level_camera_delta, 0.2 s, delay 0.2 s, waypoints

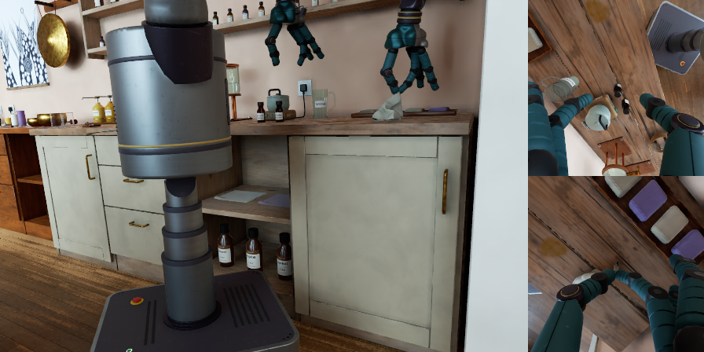R 539 -35 1493, -4 96 26, 97 -3 23, 0, tips 0 -15 233, 37 124 232, 0 11 234, -37 139 227. L 116 -179 1665, 1 100 1, -82 1 -57, 104, tips 0 68 232, 37 -160 210, 0 -65 234, -37 -164 207. Camera 992, -1 20 98, 100 5 0

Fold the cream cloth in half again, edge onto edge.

R531526488498499495501t500531484i500500500m500456475r500504498 L499499499500499500501t500500500i500495495m500500500r500500500
